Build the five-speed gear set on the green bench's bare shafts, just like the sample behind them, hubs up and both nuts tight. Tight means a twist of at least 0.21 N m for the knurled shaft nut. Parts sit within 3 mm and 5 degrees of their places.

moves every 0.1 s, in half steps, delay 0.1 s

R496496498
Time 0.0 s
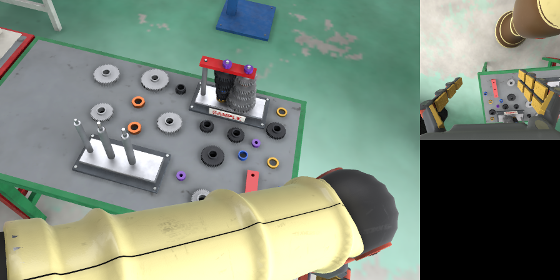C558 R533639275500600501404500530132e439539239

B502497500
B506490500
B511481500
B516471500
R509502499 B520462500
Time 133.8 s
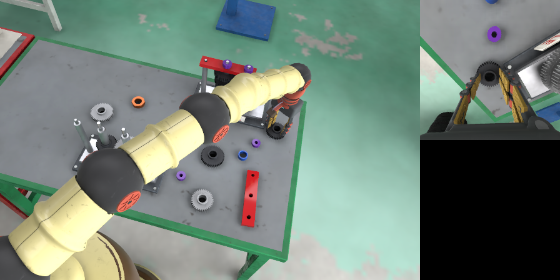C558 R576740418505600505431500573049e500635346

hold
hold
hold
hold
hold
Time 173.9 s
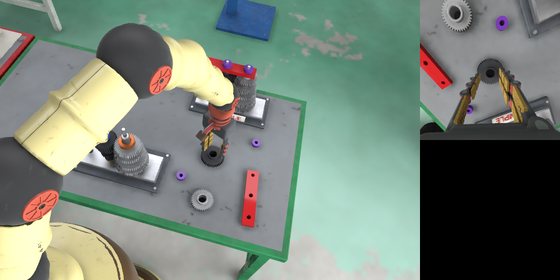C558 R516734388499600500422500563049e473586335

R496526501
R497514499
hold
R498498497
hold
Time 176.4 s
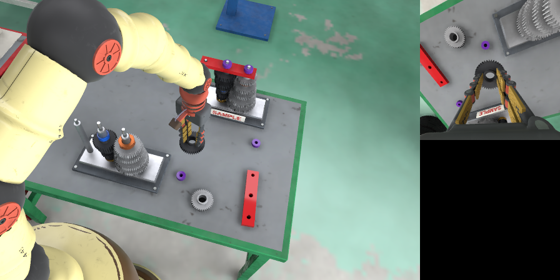C558 R493712387501600500416500555035e454567325

R422414492498490501500
R422414492498490501500
R421416494500488500500
R421416494501488502500
R421420494499490503500
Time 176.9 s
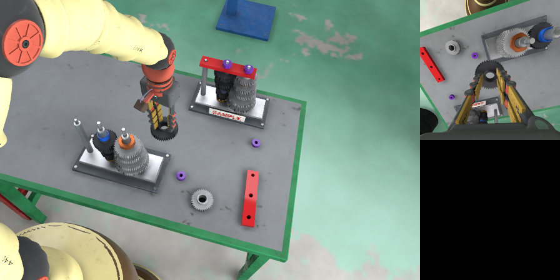C558 R473693386501600500411501546035e441556314

R418428493498490501500
R412444492498488501500
R408460493501486502500
R405478492501486502500
R404492490499486503500
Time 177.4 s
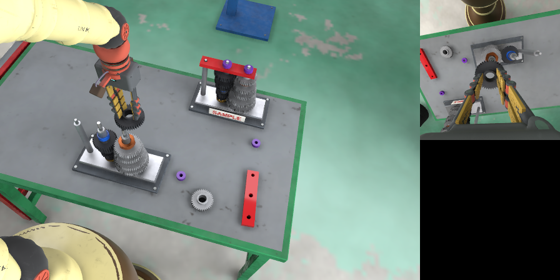C558 R449679384501600501407501536035e429548302

R415500493499488503500
R431502494499490503500
R453498495501492502500
R473496496
R488494496
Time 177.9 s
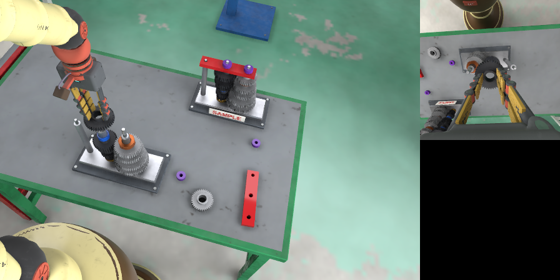C558 R430680383501600501404501527035e423547299

hold
hold
hold
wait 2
R504494495
hold
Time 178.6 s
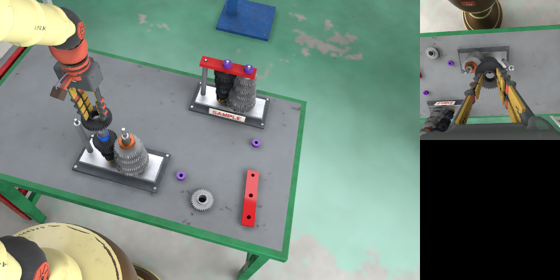C558 R429680383500600500404500527035e422547299

hold
hold
R502506499
R501520497
R501538497
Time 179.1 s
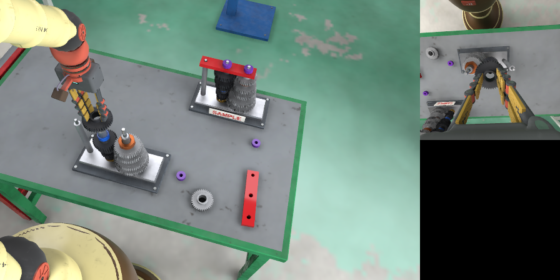C558 R429682383500600500404500527035e422547300

R501552497500498500500
R502554496
R502546496500500500500
R502530496
R501518497500500500515
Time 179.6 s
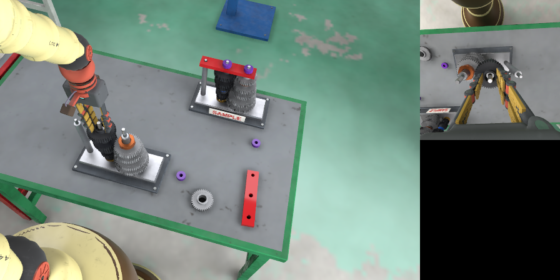C558 R429696383500600500404500527035e423552309

R501506497500500500514
hold
hold
hold
hold
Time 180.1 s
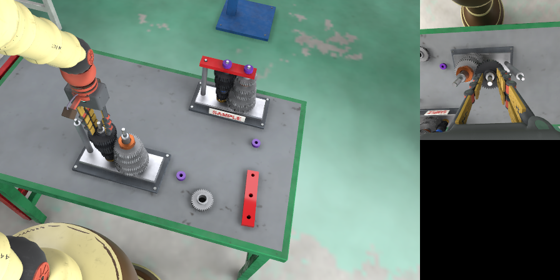C558 R429698383500600500404500527039e423553311

hold
hold
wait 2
R502488496
R502476496
R505460497
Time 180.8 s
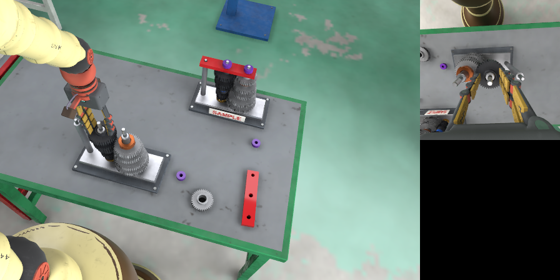C558 R429698383500600499404500527049e423553310

R508446494500502500500
R519438489500504500500
R532436483500506500500
R551448475500510500500
R566464469500514500500
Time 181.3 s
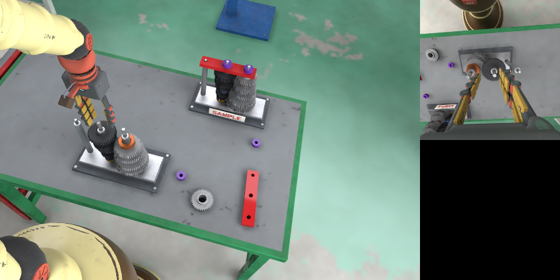C558 R433684381500600500404500529049e423548300

R579490463500518500500
R588512459500520500500
R590532458499520498500
R588544459499518498500
R584556460499516498500
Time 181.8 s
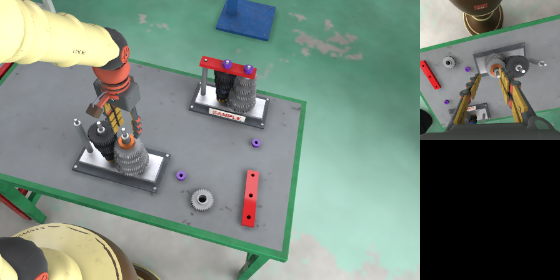C558 R454683371499600501410499544049e428547295

R579564460499516498500
R576570463499516498500
R576574463501516497500
R576574463499516496500
R575574464499516496500
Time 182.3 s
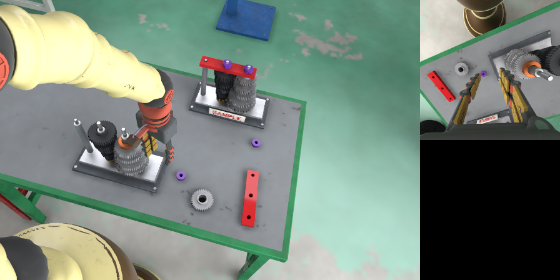C558 R478703360499600500419499559049e444555305

R575574464501516497500
R575574464501516497500
R570570464501516497500
R563564469501514497500
R552554474499512498500
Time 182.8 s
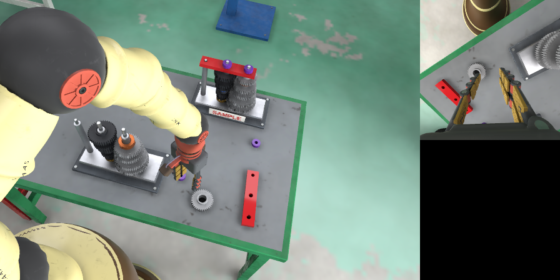C558 R497722352499600500428499570049e458564311

R541542479499510498500
R528528484501506497500
R515516490
R505506494501502497500
hold
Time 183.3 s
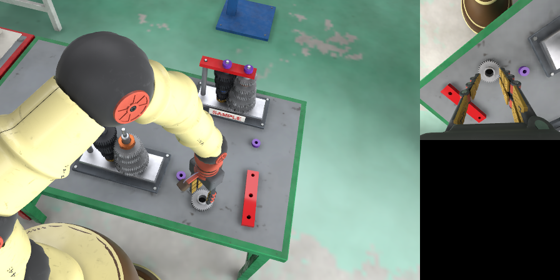C558 R507732347499600500434499575049e469572313

hold
hold
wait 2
R496498501
hold
hold
